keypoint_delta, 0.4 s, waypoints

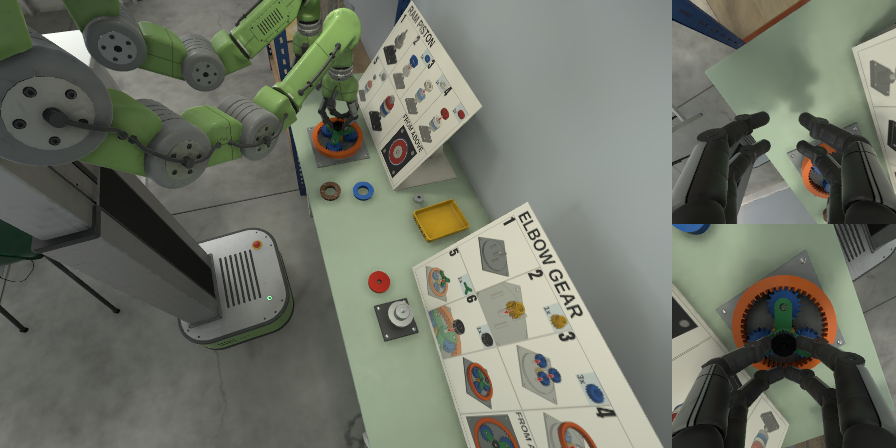R 15 651 683, 0 100 -1, -97 0 25, 22, tips 19 -19 147, 18 19 147, -18 6 143, -18 -6 142. L -66 630 826, 0 100 0, 96 0 -28, 32, tips 18 24 147, 18 -24 147, -18 -24 147, -18 23 147. Base. Camera 727, 1 88 47, 100 -1 0

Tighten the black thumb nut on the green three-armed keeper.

R514501490469500486529500516t500515495i500481493m500495498r500505498 L500500500505501499496501502t500501500i500500500m500500500r500500500 B500500500
